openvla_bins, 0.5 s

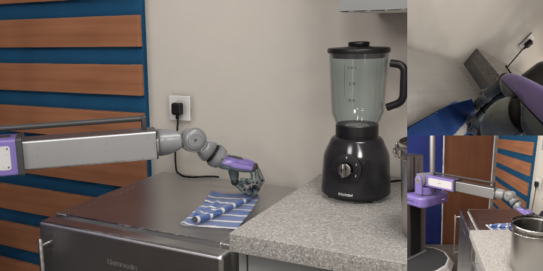R 133 161 1676, 29 93 20, 95 -31 6, 0, tips 16 46 118, 23 59 122, 6 58 121, -8 30 73, -16 31 64. Camera 1332, -2 -98 -18

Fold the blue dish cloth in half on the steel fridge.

140 126 125 130 131 110 23 127 123 130 129 131 129 128 130 129 128 128 127 127 129 130
